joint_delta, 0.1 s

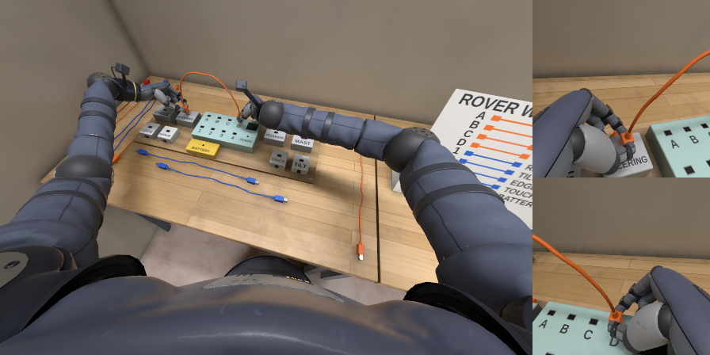R joints 71 11 -88 82 25 -49 120, 635 137 843, 17 68 -71, 97 -22 1, 1, tips 16 35 124, 16 58 125, 7 45 63, -10 43 56, -22 41 51. L joints 52 36 -11 43 84 -78 -15, 665 358 842, -10 -70 -71, -99 16 -1, 2, tips 17 -35 124, 16 -60 125, 7 -45 63, -10 -43 56, -22 -41 51. Torso joints 603. Base. Camera 116 5 1298, 51 4 -86, 8 -100 0

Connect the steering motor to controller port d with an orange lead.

R488495498488492509500499t505534483i507467482m500500501r500500501l500500500 L501494499477498504482498t504468484i507532483m500501501r500500501l500500500
